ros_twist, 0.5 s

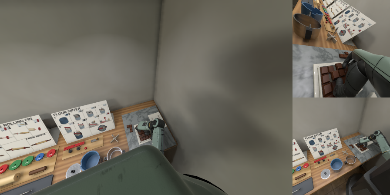R 172 425 43, -1 1 -100, -69 72 1, 24, tips 22 26 129, 23 85 131, 8 54 76, -13 51 67. Base. Head 67 47. Camera 61 74 916, 26 62 -74, 92 -38 0

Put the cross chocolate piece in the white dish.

twist: {linear: {x: -0.001, y: -0.001, z: -0.011}, angular: {x: -0.03, y: 0.01, z: 0.02}}
gripper: {position: 0.021}
thumb: {thumb_x: -0.002, thumb_y: -0.004, thumb_z: 0.000}
index: {index_x: -0.002, index_y: 0.004, index_z: 0.000}
middle: {middle_x: 0.000, middle_y: -0.003, middle_z: 0.009}
ring: {ring_x: 0.000, ring_y: -0.001, ring_z: 0.007}
cmd_vel: {linear: {x: 0.000, y: 0.000}, angular: {z: 0.000}}
head: {pan: 0.00, tilt: 0.00}
